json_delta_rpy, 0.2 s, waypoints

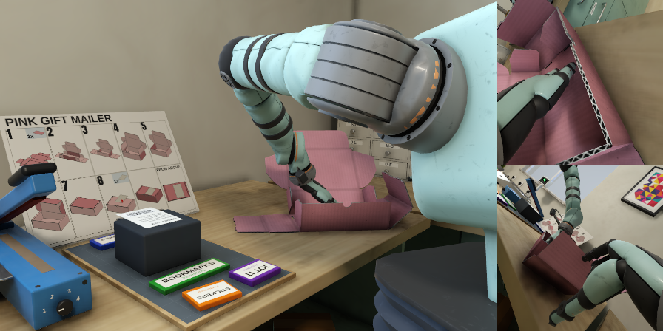R 473 -249 880, 26 59 -76, 31 70 64, 61, tips 13 -10 103, 13 89 104, 5 37 62. L 529 23 804, 1 14 -99, 0 99 14, 25, tips 47 -87 62, 23 -120 81, 4 -129 86. Base. Camera -319 511 1118, 92 -34 -17, -34 -94 1

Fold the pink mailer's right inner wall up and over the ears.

{"right": {"position": {"x": 5.5, "y": 2.1, "z": 11.8}, "rotation": {"roll": 3.8, "pitch": -1.9, "yaw": 2.4}, "thumb": {"thumb_x": 0.7, "thumb_y": 0.0, "thumb_z": -0.3}, "index": {"index_x": 0.0, "index_y": 0.1, "index_z": 0.3}, "middle": {"middle_x": 0.0, "middle_y": 0.7, "middle_z": 0.3}}, "left": {"position": {"x": -0.9, "y": 3.2, "z": -7.2}, "rotation": {"roll": 2.7, "pitch": 0.5, "yaw": -0.1}, "grip": 0.12, "thumb": {"thumb_x": 0.0, "thumb_y": 0.0, "thumb_z": -0.1}, "index": {"index_x": 0.0, "index_y": 0.0, "index_z": -0.1}, "middle": {"middle_x": 1.1, "middle_y": 17.7, "middle_z": 15.0}}, "base": {"forward": -0.1, "left": -0.1, "turn_left": 0.0}}
